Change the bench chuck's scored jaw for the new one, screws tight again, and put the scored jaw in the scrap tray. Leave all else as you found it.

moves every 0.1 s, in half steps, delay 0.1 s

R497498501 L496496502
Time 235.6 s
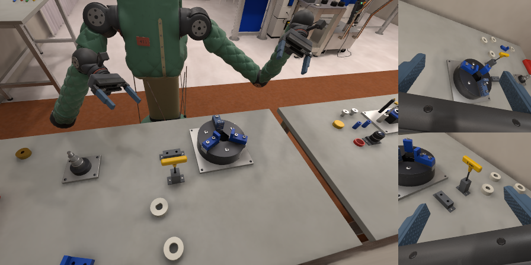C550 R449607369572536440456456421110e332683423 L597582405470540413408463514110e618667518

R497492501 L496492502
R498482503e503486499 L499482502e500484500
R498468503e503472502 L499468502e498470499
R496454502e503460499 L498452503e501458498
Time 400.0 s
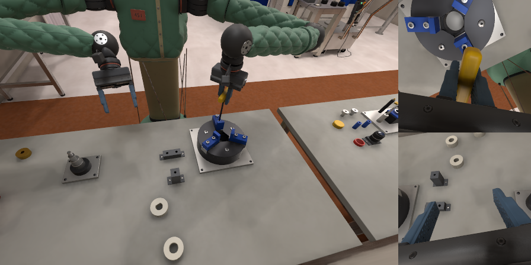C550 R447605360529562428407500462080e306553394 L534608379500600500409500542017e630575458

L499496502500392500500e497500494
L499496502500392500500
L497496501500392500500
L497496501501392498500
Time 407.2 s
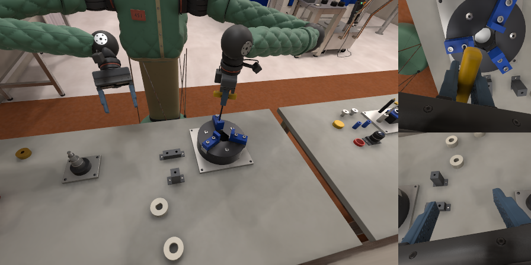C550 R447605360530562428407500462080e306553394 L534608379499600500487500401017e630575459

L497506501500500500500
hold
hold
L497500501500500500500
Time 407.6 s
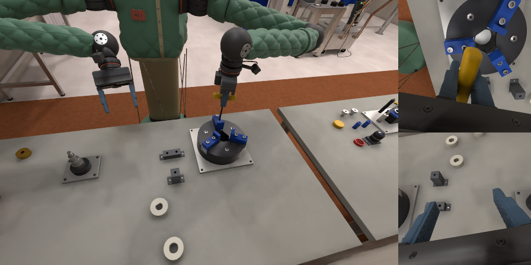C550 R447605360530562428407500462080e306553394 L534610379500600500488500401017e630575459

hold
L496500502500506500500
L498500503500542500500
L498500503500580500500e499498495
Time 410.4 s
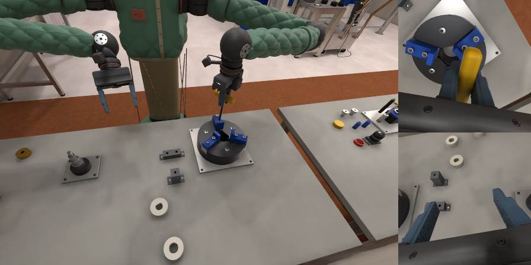C550 R447605360530562428407500462080e306553394 L534610380500600500569500572017e630573459

L499500502501558498500
L499500502501556498500
L499496502500500500500
hold
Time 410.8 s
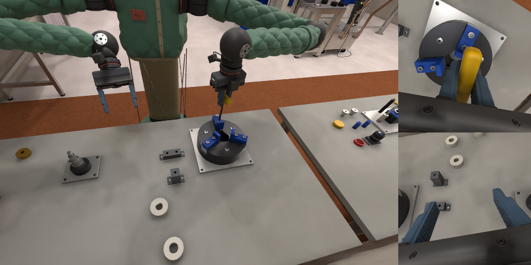C550 R447605360530562428407500462080e306553394 L534610379500600500592500539017e630573459

hold
hold
hold
L496496502
L496494502501504498500
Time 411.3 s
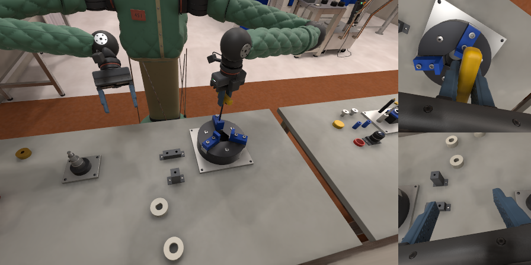C550 R447605360530562428407500462080e306553394 L534610379500600500588500548017e630573459

L499492502500508500500
L499488502500506500500
L498482503
L496480502498498499500
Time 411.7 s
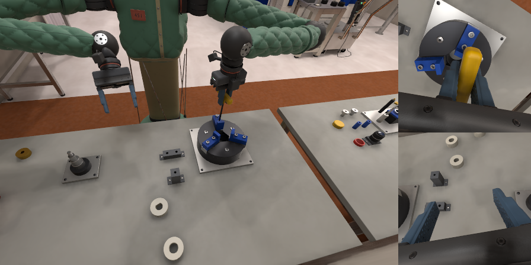C550 R447605360529562428407500462080e306553394 L534609379500600500590500545017e630573459

L496482502500490500500
L498486503500474500500
L498490503500456500500
L497492505500436500500
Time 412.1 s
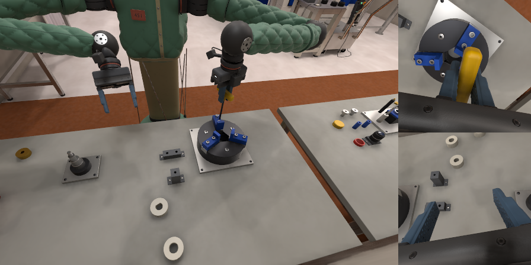C550 R447605360530562428407500462080e306553394 L534606380500600500582500557017e630572458

L496492507500418500500e499498495
L495494509500408500500e497496494
L495494509500404500500
L496496507500402500500
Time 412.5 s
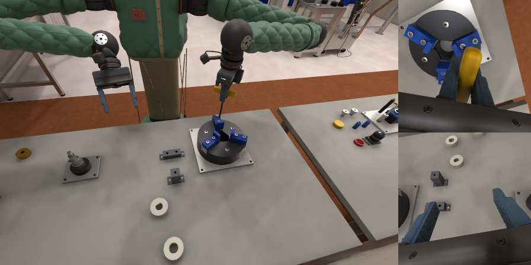C550 R447605360530562428407500462080e306553394 L533605381500600500534500594017e630571459

L498496508500402500500
L497496510500402500500
L495498509500404500500e497498494
L496498507501402498500
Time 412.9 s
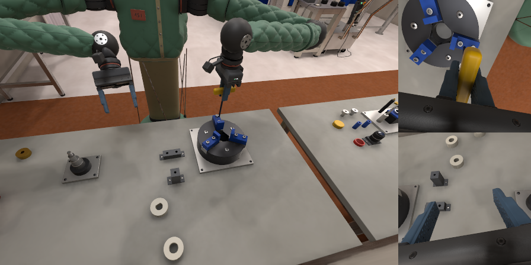C550 R447605360529562428407500462080e306553394 L533605382500600500462500592017e631572459

L496496507500404500500
L495496509500402500500
L497496510500404500500
L496496507500402500500
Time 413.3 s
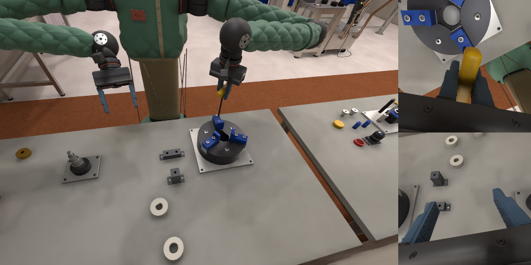C550 R447605360530562428407500462080e306553394 L533605384500600500410500543017e631571460

L496496507500404500500e495502493
L496498507501404498500e496498491
L496498507500402500500e499500497
L495496509500404500500e499506497
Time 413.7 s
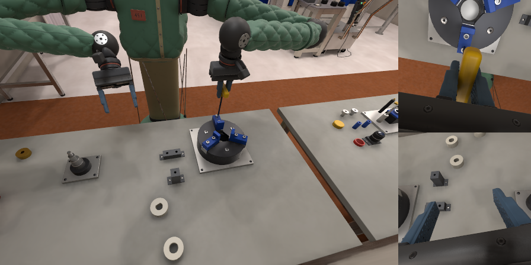C550 R447605360529562428407500462080e306553394 L532605385500600500404500471017e631571460

L497494510500404500500e499502497
L498498508500402500500e495502493
L496496507500402500500
L496496507500404500500
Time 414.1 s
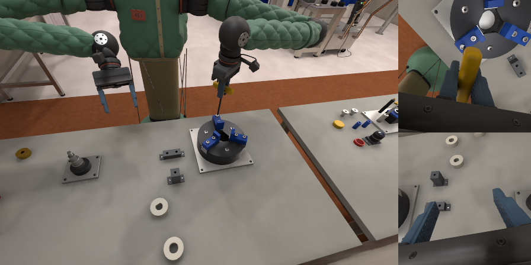C550 R447605360530562428407500462080e306553394 L532605386499600500448499415017e632571461

L496496507500410500500
L496498507502420501500
L497498505502436501500
L498496503501454498500
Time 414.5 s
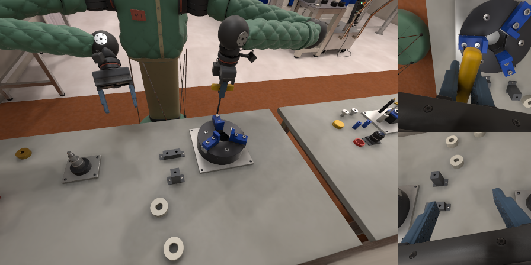C550 R447605360530562428407500462080e306553394 L532605387499600500508500400017e632571462

L498496503501468498500
L497496505500484500500
Le497494494
L497496501500498500500
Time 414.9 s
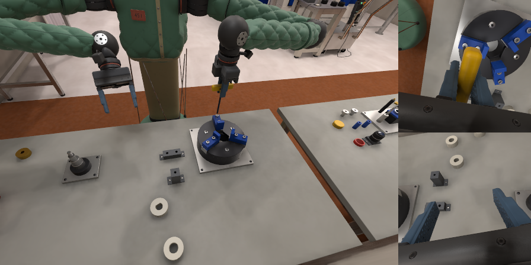C550 R447605360530562428407500462080e306553394 L532605387500600500528500404017e632572462

L497496501
hold
L499498502
L499502502498500499500
L499508502
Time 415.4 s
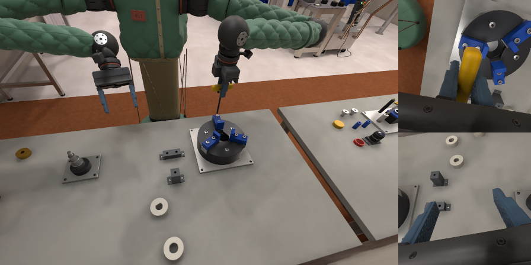C550 R447605360530562428407500462080e306553394 L532605387500600500529500404017e632571462

L499510502
L499510502500504500500
L497504501500520500500
L497500501498538499500
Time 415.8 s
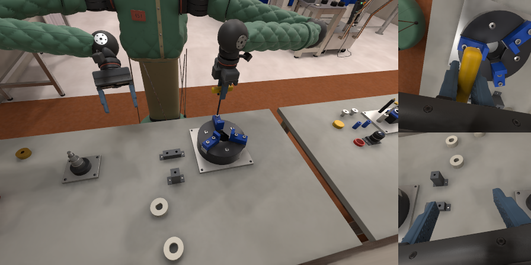C550 R447605360530562428407500462080e306553394 L532608387500600500528500404017e632572462

L497498501498554499500
L497498501498566499500
L497498501498568499500
L497498501499568502500
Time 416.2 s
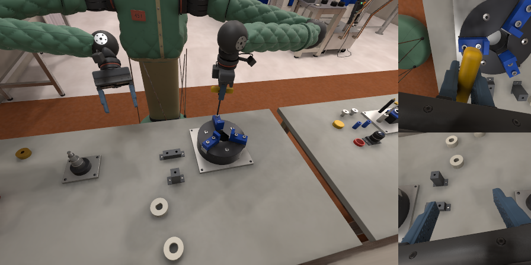C550 R447605360530562428407500462080e306553394 L532608387500600500490500401017e632572462

L497502501499568502500
L496504502497568501500e496502495
L496502502498564499500
L497502501500558500500
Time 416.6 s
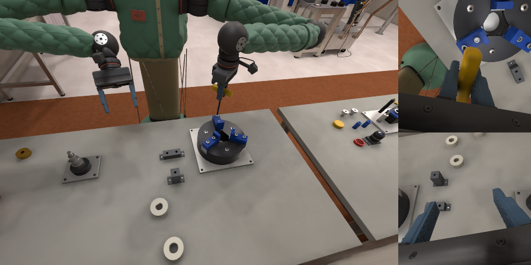C550 R447605360529562428407500462080e306553394 L532609387500600500442499418017e632572462

L497502501499534502500
L497502501499512502500
hold
hold
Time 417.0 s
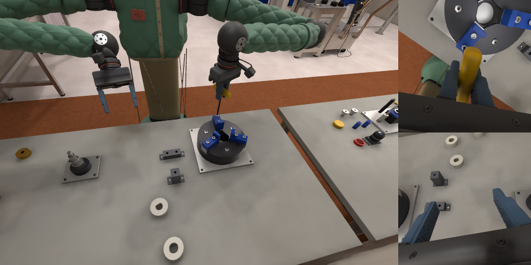C550 R447605360530562428407500462080e306553394 L532609387500600500422500438017e632572462

L498500503499544502500
L498500503499592502500e498500496
L498500503500608500500
L498500503500610500500
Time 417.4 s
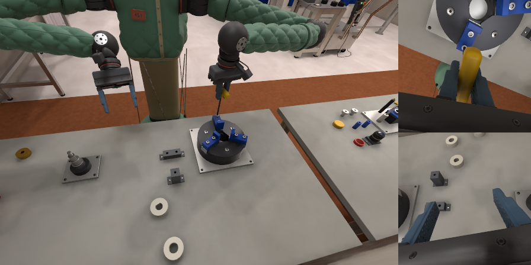C550 R447605360530562428407500462080e306553394 L532609387499600500405499467017e632572463

L497500505500610500500
L497500505500610500500e499500495
L498500503500612500500
L498500503502610501500
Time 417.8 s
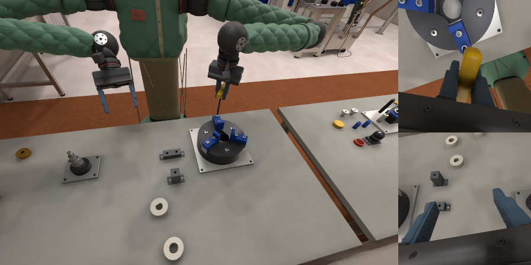C550 R447605360529562428407500462080e306553394 L532609387500600500412500548017e632572463

L498500503501612498500
L498500503501610498500e494502487
L498500503503610499500
L498500503502610501500
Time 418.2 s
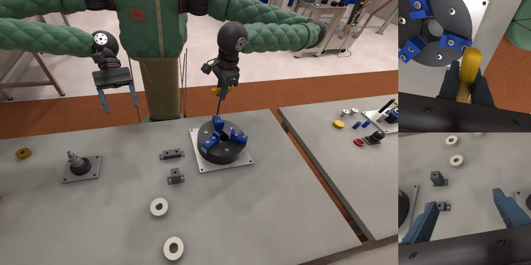C550 R447605360530562428407500462080e306553394 L532609387500600500476500597017e632572462

L500500504500610500500e495504493
L500500504500612500500
L498500503501612498500e498502492
L498500503501612498500
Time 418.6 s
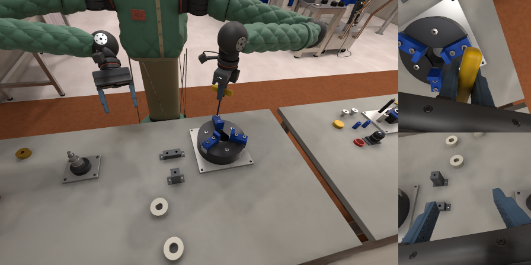C550 R447605360530562428407500462080e306553394 L532609387499600500555501583017e632572463

L498500503501612498500
L499500502501610498500e498502492
L499500502501612498500
L499500502501610498500
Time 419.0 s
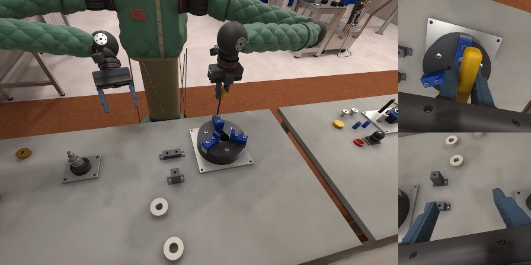C550 R447605360530562428407500462080e306553394 L532609387500600500599500514017e632571462

L498500503499612497500
L498498503500600500500e499498495
L499492502500554500500
L499484502501500498500
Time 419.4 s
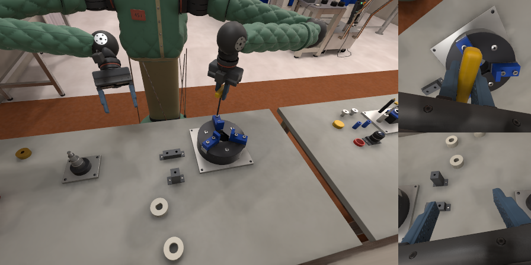C550 R447605360530562428407500462080e306553394 L532609387500600499579500439017e632571463

L498482503501446498500
L498490503501410498500
L498496503500396500500
L499496502500394500500e497502494
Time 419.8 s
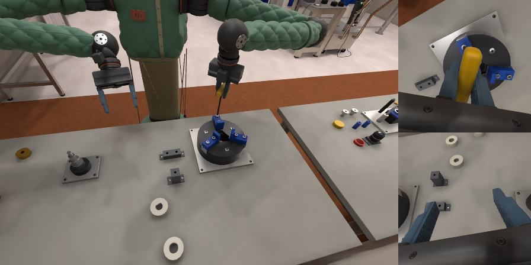C550 R447605360530562428407500462080e306553394 L532607388501600500594500465017e632570462

L497496501500392500500
L496496502500392500500
L496498502500392500500
L498496503500392500500e497500494
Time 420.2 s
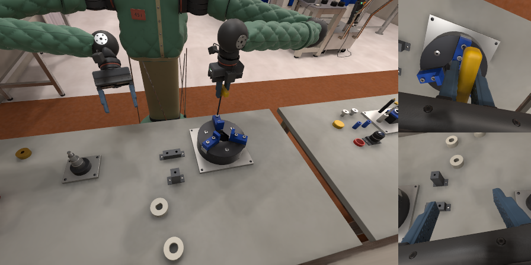C550 R447605360530562428407500462080e306553394 L532607388500600501590500543017e632571462

L498498503501394498500
L497496501500394500500
L497496501500392500500
L497496501500394500500e499500495
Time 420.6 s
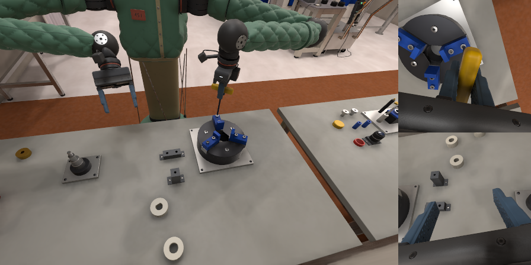C550 R447605360530562428407500462080e306553394 L532607388500600501531499595017e632571462

L496498502500394500500
L496496502501392498500
L499496502501394498500
L499496502500394500500
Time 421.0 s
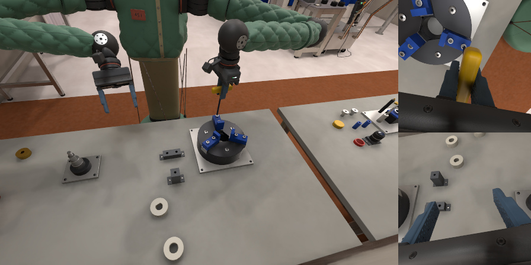C550 R447605360529562428407500462080e306553394 L532607388499600501453499588017e632571462

L497496501498394499500e499502495
L496496502500394500500
L496496502500392500500
L499498502501394498500e496502491
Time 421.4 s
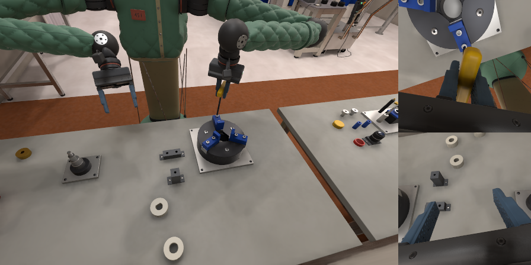C550 R447605360529562428407500462080e306553394 L532607387499600500404499527017e632571462

L499498502501394498500
L499496502500394500500
L497496501500392500500e496502491
L499496502500394500500
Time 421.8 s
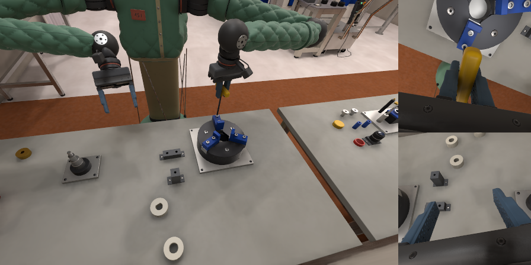C550 R447605360530562428407500462080e306553394 L532607387499600500414499450017e632571463

L498496503500394500500
L498496503500400500500
L497500501501436498500
L497504501
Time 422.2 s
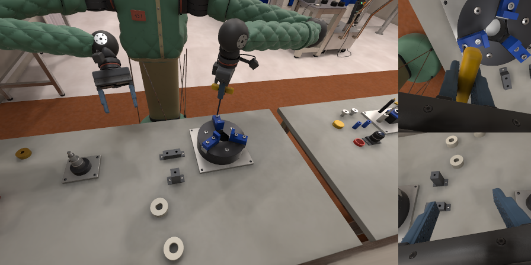C550 R447605360530562428407500462080e306553394 L532607387499600499474499403017e632571463

L496508502500496500500
L498508503
hold
hold
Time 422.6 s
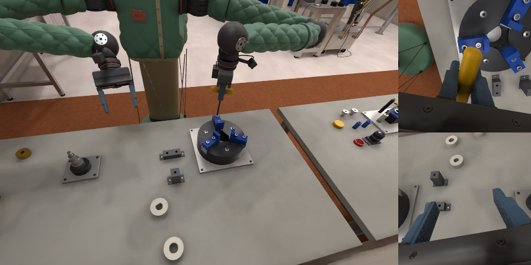C550 R447605360529562428407500462080e306553394 L532609387500600499484499401017e632572463

hold
hold
L497500501501546498500e498500492
L497500501500592500500
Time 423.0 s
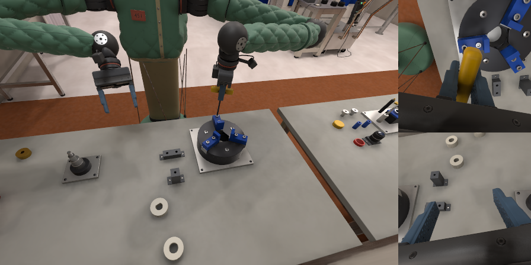C550 R447605360530562428407500462080e306553394 L532609387500600499480499402017e632572463

L497500501500608500500
L496500502500610500500e498502492
L496500502500610500500
L496500502500610500500
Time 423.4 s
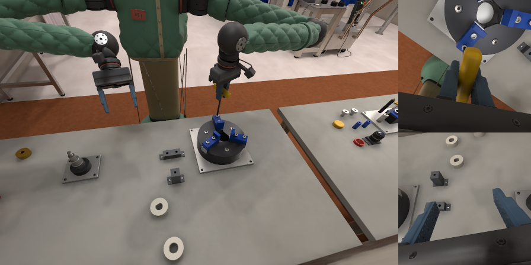C550 R447605360529562428407500462080e306553394 L532609387500600500415499447017e632571462

L496500502500608500500
L498500503500610500500e499500495
L498500503501608503500
L498500503502610501500
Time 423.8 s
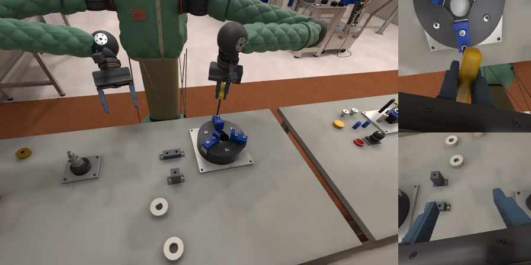C550 R447605360530562428407500462080e306553394 L532609387500600500403500524017e632571462

L496500502500612500500
L498500503500610500500e497502494
L498500503502608501500
L498500503502610501500
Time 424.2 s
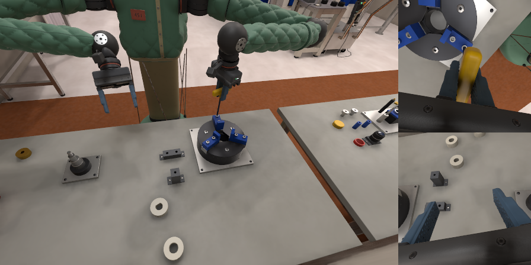C550 R447605360530562428407500462080e306553394 L532609387499600500452500588017e632571462

L498500503501610498500
L498500503501608498500e495500488
L498500503501610498500
L498500503503608499500
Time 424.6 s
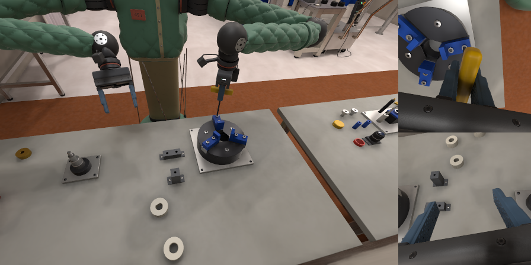C550 R447605360530562428407500462080e306553394 L532609387500600500532500595017e632571462

L500500504503608499500
L500500504500608500500e495500493
L500500504501608498500
L499500502501608498500
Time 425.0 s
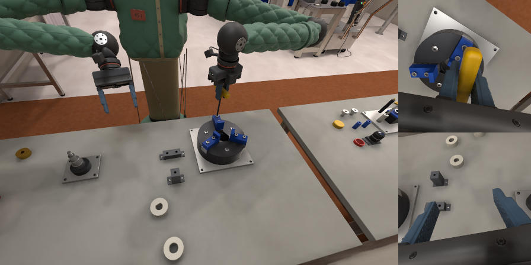C550 R447605360530562428407500462080e306553394 L532609387500600499591500541017e632571463

L499500502501610498500
L499500502501608498500e498498492
L499500502501610498500
L499500502501600498500
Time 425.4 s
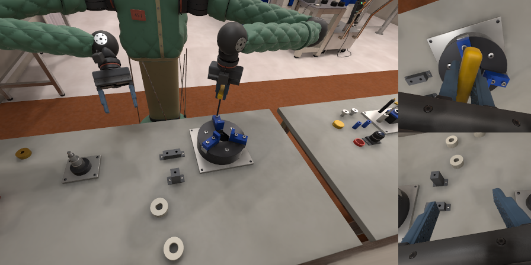C550 R447605360530562428407500462080e306553394 L532609387500600500592500461017e632570463

L499492502
L499484502500500500500
L498484503501448498500
L498492503499412497500
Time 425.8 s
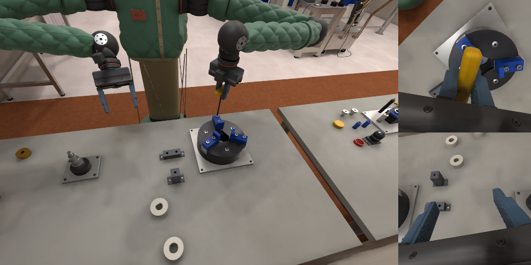C550 R447605360529562428407500462080e306553394 L532608387500600500580500440017e632570462

L496496502498396499500e496502491
L498496503500392500500
L498496503500394500500
L497498501500392500500e496500491
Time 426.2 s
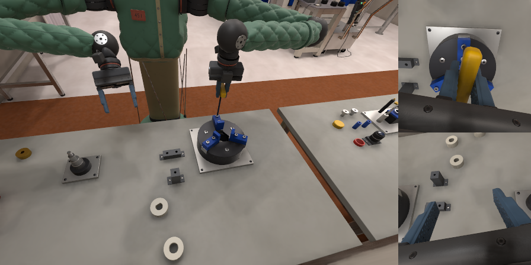C550 R447605360530562428407500462080e306553394 L532607388501600500599499514017e632570462

L497496501500396500500
L498496503500396500500
L496496502500394500500
L496496502500392500500
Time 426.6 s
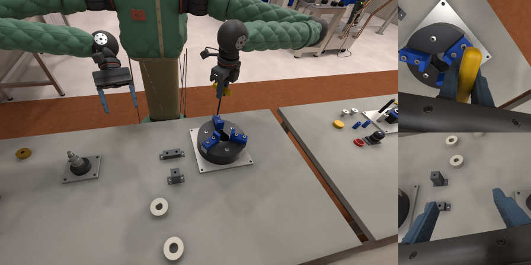C550 R447605360530562428407500462080e306553394 L532608388500600501559499581017e632570462

L496496502500394500500e499502495
L497496501500396500500
L497496501500396500500
L498498503500394500500e495500493
